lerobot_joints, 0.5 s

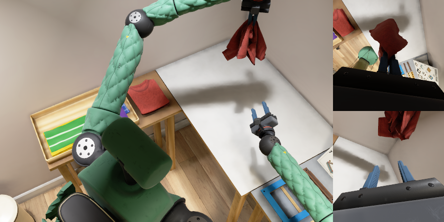R joints 72 58 -82 127 1 -25 30, 748 -86 313, 71 70 -11, 53 -43 73, 50. L joints 114 24 -92 67 -73 106 -104, 915 116 586, 0 0 -100, 52 -85 0, 7. Torso joints 699. Base. Camera -186 -426 1620, 41 40 -82, 67 -75 -4
{"right_j1.pos": 71.7, "right_j2.pos": 57.9, "right_j3.pos": -82.1, "right_j4.pos": 127.2, "right_j5.pos": 1.1, "right_j6.pos": -24.7, "right_j7.pos": 30.4, "right_grip.pos": 45, "left_j1.pos": 114.2, "left_j2.pos": 24.0, "left_j3.pos": -91.8, "left_j4.pos": 66.5, "left_j5.pos": -72.9, "left_j6.pos": 105.8, "left_j7.pos": -104.1, "left_grip.pos": 6, "t1.pos": 698.6, "forward.pos": 0.0, "left.pos": 0.0, "turn_left.pos": 0.0}

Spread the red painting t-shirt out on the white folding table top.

{"right_j1.pos": 66.3, "right_j2.pos": 56.7, "right_j3.pos": -77.0, "right_j4.pos": 125.1, "right_j5.pos": -2.0, "right_j6.pos": -20.8, "right_j7.pos": 35.0, "right_grip.pos": 45, "left_j1.pos": 114.1, "left_j2.pos": 23.9, "left_j3.pos": -91.4, "left_j4.pos": 66.5, "left_j5.pos": -73.1, "left_j6.pos": 106.2, "left_j7.pos": -108.1, "left_grip.pos": 4, "t1.pos": 698.7, "forward.pos": 0.0, "left.pos": 0.0, "turn_left.pos": 0.0}
